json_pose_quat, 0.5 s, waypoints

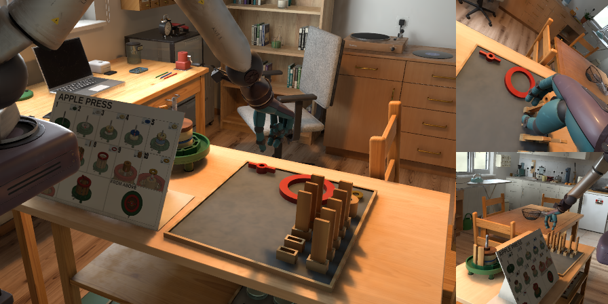R 530 -314 214, -1 0 -100, 96 -29 -1, 25, tips 15 27 125, 24 67 126, 7 66 125, -10 40 66, -21 39 59. Base. Camera -425 -663 651, 82 39 -41, 43 -90 1
{"arm": {"position": [0.530, -0.314, 0.214], "rotation": [0.002, -0.804, -0.595, 0.004], "gripper": 0.025, "thumb": [0.015, 0.027, 0.125], "index": [0.024, 0.067, 0.126], "middle": [0.007, 0.066, 0.125], "ring": [-0.010, 0.040, 0.066], "little": [-0.021, 0.039, 0.059]}, "base": [0.000, 0.000, 0.000]}

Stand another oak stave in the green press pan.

{"arm": {"position": [0.483, -0.427, 0.170], "rotation": [0.001, -0.719, -0.695, 0.001], "thumb": [0.015, 0.026, 0.124], "middle": [0.007, 0.067, 0.126]}}
